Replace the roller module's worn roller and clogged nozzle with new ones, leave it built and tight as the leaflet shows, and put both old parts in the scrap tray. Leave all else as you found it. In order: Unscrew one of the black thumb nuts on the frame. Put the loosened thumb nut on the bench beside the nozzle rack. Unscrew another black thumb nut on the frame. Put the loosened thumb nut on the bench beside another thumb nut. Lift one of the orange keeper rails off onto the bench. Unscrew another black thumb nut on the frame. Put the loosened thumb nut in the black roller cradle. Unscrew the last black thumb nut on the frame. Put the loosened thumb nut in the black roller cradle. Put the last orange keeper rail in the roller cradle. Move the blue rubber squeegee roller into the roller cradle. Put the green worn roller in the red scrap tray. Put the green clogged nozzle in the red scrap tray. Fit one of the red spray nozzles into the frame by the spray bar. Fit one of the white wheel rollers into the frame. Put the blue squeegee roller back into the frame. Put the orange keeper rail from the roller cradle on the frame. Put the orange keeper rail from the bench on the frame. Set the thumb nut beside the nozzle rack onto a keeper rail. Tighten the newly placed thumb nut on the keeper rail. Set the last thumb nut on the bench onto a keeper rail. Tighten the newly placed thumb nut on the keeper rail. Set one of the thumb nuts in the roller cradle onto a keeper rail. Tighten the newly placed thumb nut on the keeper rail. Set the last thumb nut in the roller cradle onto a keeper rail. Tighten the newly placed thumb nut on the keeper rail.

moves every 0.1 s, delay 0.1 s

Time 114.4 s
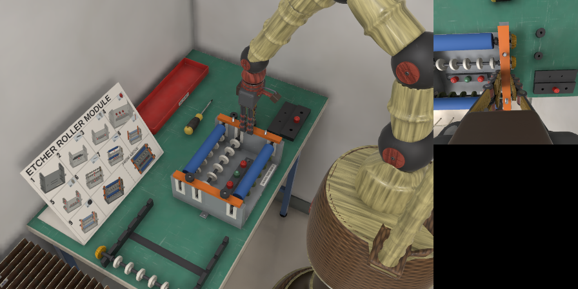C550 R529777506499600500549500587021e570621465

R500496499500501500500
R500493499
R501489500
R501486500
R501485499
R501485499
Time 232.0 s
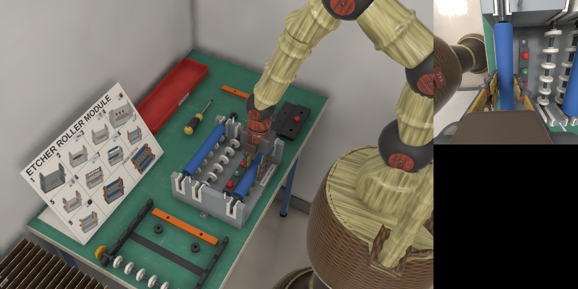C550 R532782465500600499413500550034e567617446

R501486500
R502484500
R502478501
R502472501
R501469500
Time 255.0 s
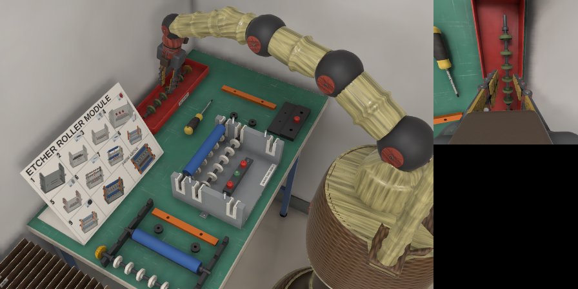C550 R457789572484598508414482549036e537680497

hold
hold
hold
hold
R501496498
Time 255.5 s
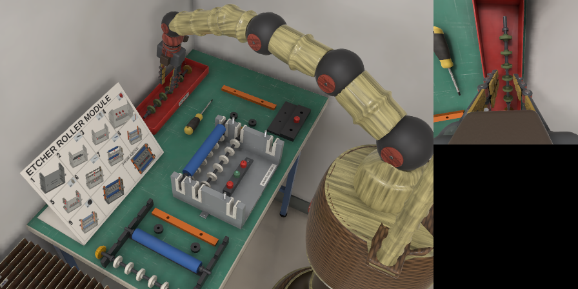C550 R457788572484598508414482549036e537679497

R502496497
hold
R501497498
hold
hold
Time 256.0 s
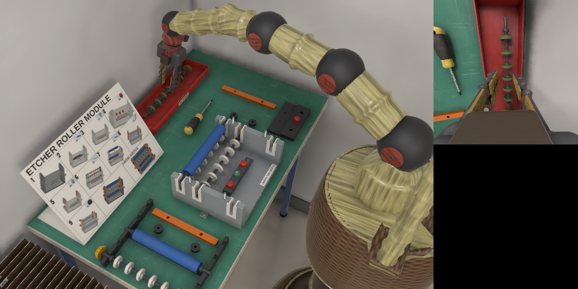C550 R457788572484598508414482549036e537679497

R508493493499507500500
R515487488497515500500
R517482486497517500500
R517484487497517500500
R516486488497517500500
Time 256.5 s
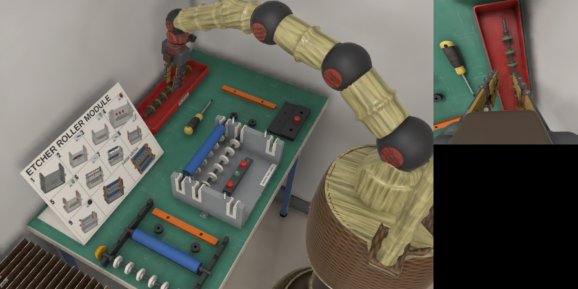C550 R463783568485599508426484565036e540670495

R515487488497517500500
R515486488497516499500
R516485487497516499500
R516484487497517499500
R516485487497517499500
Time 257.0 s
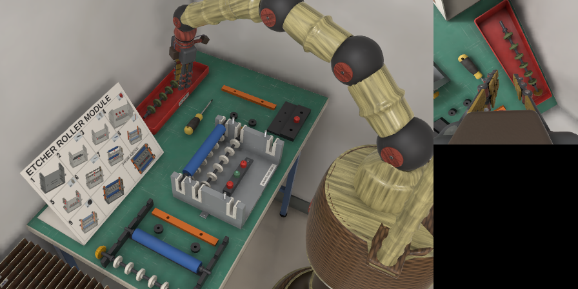C550 R471776562488599507451488586036e544657491

R516485487497517500500
R516485488497517500500
R516485488497516499500
R516485488497516499500
R515485488497517499500
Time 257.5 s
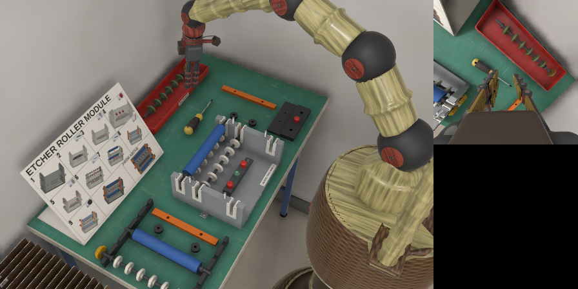C550 R479769556490599505480493598036e549647487

R515486487498517499500
R513491483498517499500
R511496480498518500500
R510498479498519500500
R510498479498519500500
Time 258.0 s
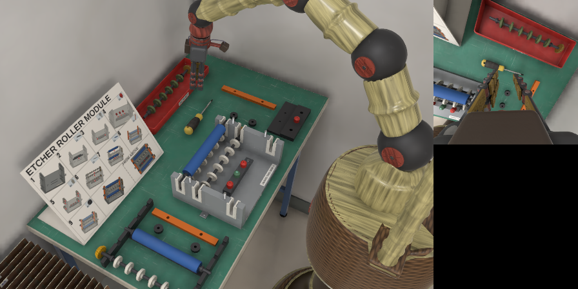C550 R486765547492600505514496599036e553638482

R510499478498518499500
R510499478498518499500
R510498479498519500500
R511498479498519500500
R510498479498518500500
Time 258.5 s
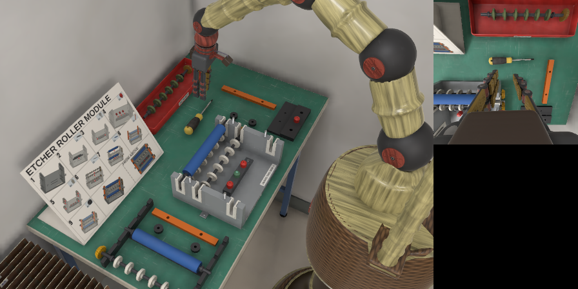C550 R491765537494600504545499589036e556632477

R510499479498518500500
R511498479498519499500
R510498479498519499500
R510498479498518500500
R510498479499518500500
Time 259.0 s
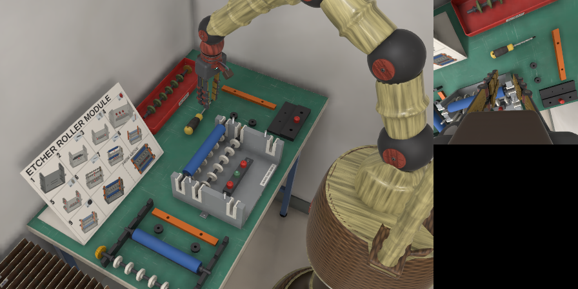C550 R496765526495600503573501568036e558627471

R511498479499519499500
R510498479499519499500
R510499480498519500500
R511499480498518500500
R511499480499518500500
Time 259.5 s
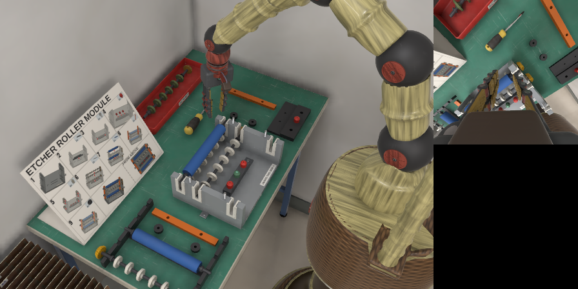C550 R502765514497600502594502535036e561622465

R510498479499519499500
R510498479499519499500
R510498479499518499500
R510498479499518500500
R510499480499519500500
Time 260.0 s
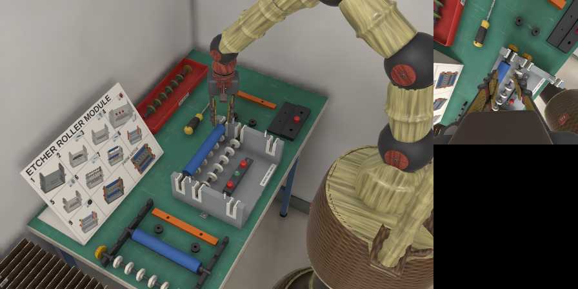C550 R507765503499600502600501500036e564619460

R511499480499519499500
R511498480499519499500
R510498480499519500500
R510500480499518500495
R508502484499518499500
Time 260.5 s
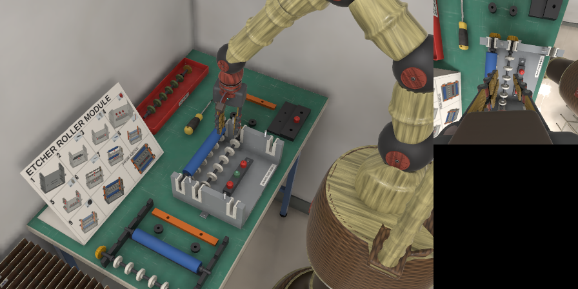C550 R512765492500600501594501465036e567615454

R505504489499518499500
R504506491499517500505
R504507491500517501500
R505507490500518501500
R505506490500518500500
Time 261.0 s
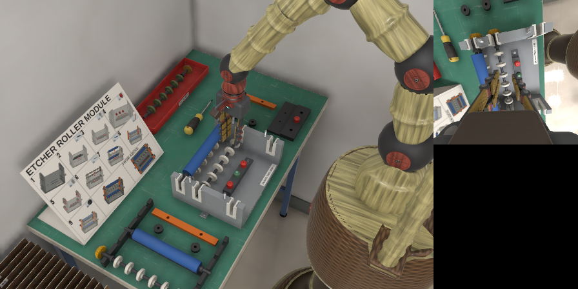C550 R514769486500600501577500436031e567615452

R504507490500518500500
R504507490500518500500
R505507490500517500500
R504506491500517500500
R504506491500518501500
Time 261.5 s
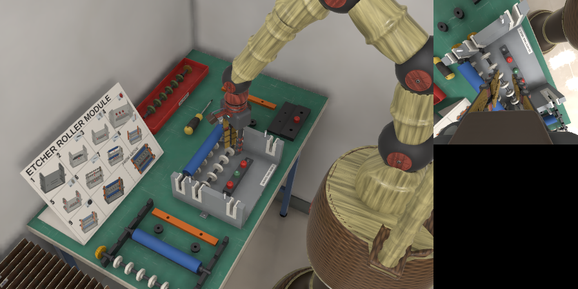C550 R516773480501600501551500414031e565616451

R505507491500518501500
R505507491500518500500
R504507490500517500500
R504507490500517500500
R504506492499516500500
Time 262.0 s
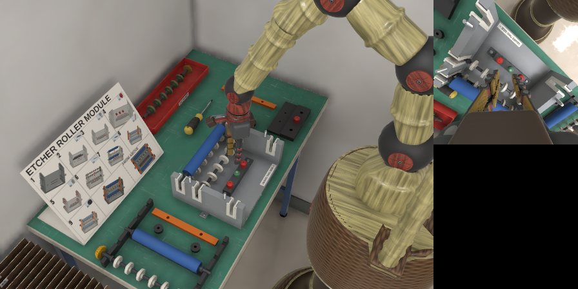C550 R517778475501600501519500402031e563618449

R503503495499510500500
R502500499500504501500
hold
hold
hold
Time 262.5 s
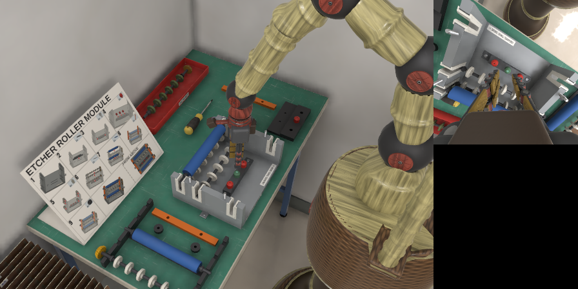C550 R518780473500600500506500400031e563619449

hold
R501499501
R501500502
hold
R501499501
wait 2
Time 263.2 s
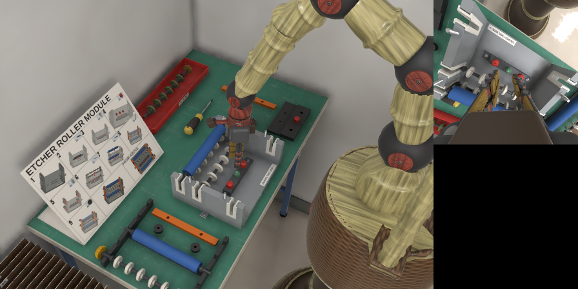C550 R518780474500600500506500400031e563619449

R502502496500507500500
R503506493500514500500
R503510495500515500500
R502511498500513500500
R502513500500512500500
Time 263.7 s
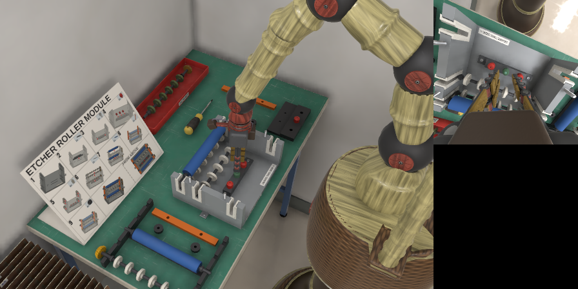C550 R518784472501600500488500401031e561621449

R502512500500511500500
R502506500500507500500
R502501500
hold
hold
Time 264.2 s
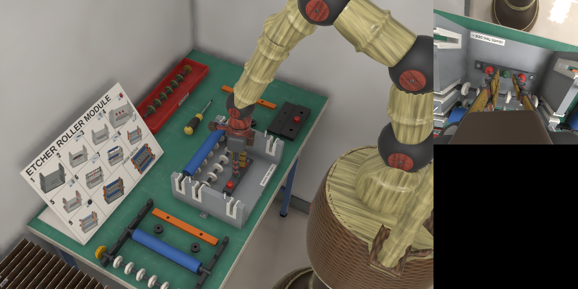C550 R518788472501600500475500403031e558624451

R501503500500500501503
R501508500500500501503
R501510500500500500503
R500510500500500500503
R501509500500500500497
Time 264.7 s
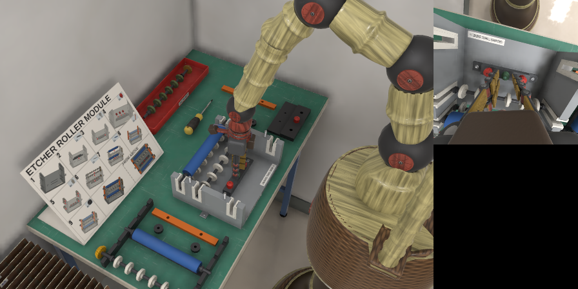C550 R518791472501600500475500403032e556626452

R502509500
hold
R501500500
R501498500500500500505
hold
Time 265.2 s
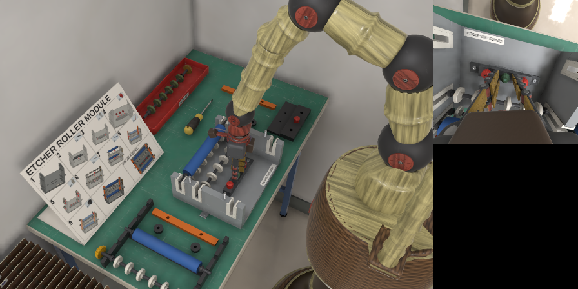C550 R518795472501600500475500403030e554629453

hold
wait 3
R501499500500500501481
hold
hold
hold
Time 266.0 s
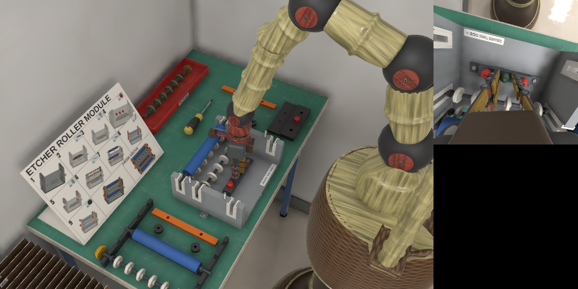C550 R518795472500600500476500403029e554629453

hold
hold
hold
hold
hold
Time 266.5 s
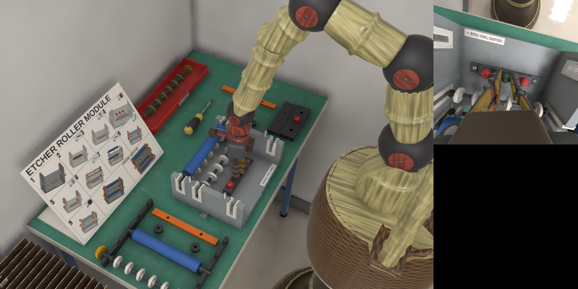C550 R518795472500600500475500403019e554629453

hold
hold
hold
R502496500
R502495500500497500500
R502495500500484500500
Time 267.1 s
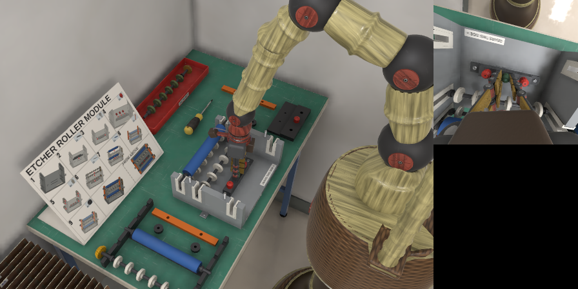C550 R518795472500600500476500403019e554629453

R502495500500469500500
R502495500500462500500
R501495501500462499500
R501496501500462499500
R501497501500461500500
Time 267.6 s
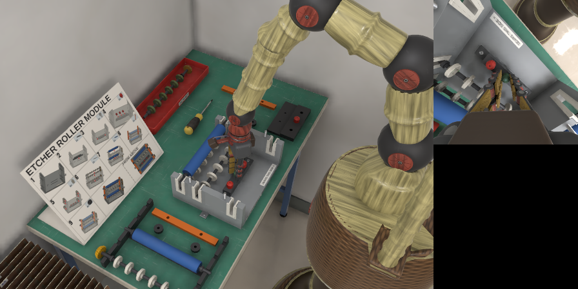C550 R518795472501600500535500406019e554629453

R501497501500461500500
R501497501500462500500
R501498501500462500500
R501498501500462501500
R501498501500461501500
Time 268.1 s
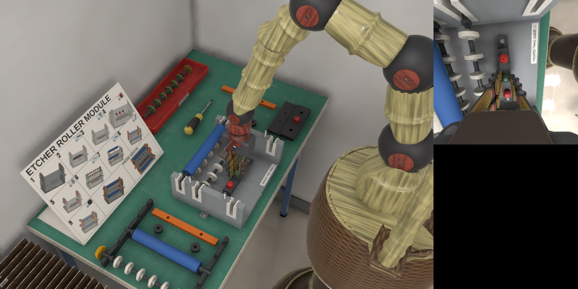C550 R519794472501600500585499447019e554629453

R501498501500464500500
R500499501501478500500
R500499501501492500500
hold
R500499501500500501500
